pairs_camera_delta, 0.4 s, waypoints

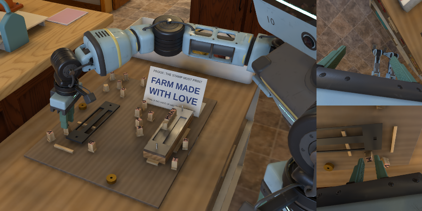R -282 49 1068, -15 78 61, -27 56 -78, 25. L 159 192 431, -2 81 59, -23 -58 78, 110. Base. Camera 737, 2 -81 -59

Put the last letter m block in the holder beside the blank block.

R: position x=-1 y=+17 z=+14 rotation rx=+0.0 ry=-0.8 rz=-0.6 | L: position x=+0 y=+0 z=+0 | base forward=+0 left=+0 turn_left=+0.0
